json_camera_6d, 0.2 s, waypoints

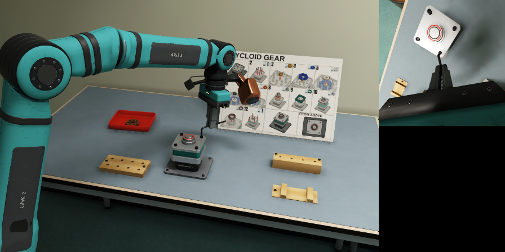R 70 -7 1254, -8 92 39, -49 -37 79, 4. Camera 749, -1 -87 -49
{"arm": {"position": [0.070, -0.007, 1.254], "rotation": [-0.871, 0.127, -0.475, -0.486, -0.371, 0.791], "gripper": 0.004}}

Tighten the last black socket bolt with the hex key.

{"arm": {"position": [0.073, -0.001, 1.245], "rotation": [-0.973, -0.010, -0.231, -0.205, -0.422, 0.883], "gripper": 0.000}}
